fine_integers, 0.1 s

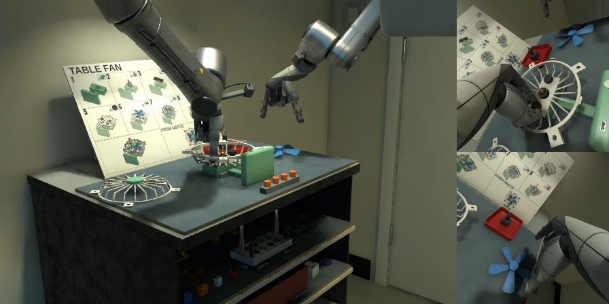R 663 -261 112, 0 0 -100, 99 13 0, 73, tips 9 -10 133, 16 112 134, 7 47 80, -11 44 71. L 623 6 61, 1 0 -100, -84 54 0, 7, tips 16 -33 134, 17 -65 135, 7 -48 69, -11 -45 61. Camera -245 675 346, 75 -62 -25, -64 -77 -2
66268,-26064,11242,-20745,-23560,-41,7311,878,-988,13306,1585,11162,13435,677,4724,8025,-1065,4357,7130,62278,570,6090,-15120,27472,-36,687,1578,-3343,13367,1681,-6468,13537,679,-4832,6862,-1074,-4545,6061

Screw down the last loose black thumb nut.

66281,-26054,11242,-20777,-23538,-49,7366,911,-1044,13250,1591,11173,13432,698,4677,7976,-1065,4364,7116,62307,645,6070,-15191,27476,-89,0,1578,-3840,13261,1781,-5966,13437,673,-4825,6794,-1174,-4578,6047
